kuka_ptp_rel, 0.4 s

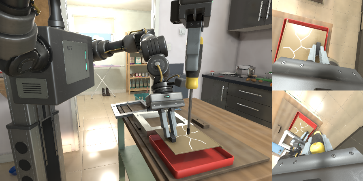R joints 142 28 -137 85 -78 45 -32, 545 -346 1196, 0 0 -100, -26 -96 0, 32. L joints 101 -16 -104 74 -49 2 117, 523 -229 982, 19 -46 -87, -92 -39 0, 13. Torso joints 730. Base. Camera 474 -670 1216, -12 97 -23, 99 12 0

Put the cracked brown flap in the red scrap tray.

R: PTP_REL {A1 -0.04, A2 0.14, A3 -0.13, A4 -0.08, A5 0.04, A6 -0.01, A7 -0.20}
R: GRIP(0.3)
L: PTP_REL {A1 -0.21, A2 -1.65, A3 -0.16, A4 -3.00, A5 -0.07, A6 1.06, A7 -0.89}
L: GRIP(0.2)
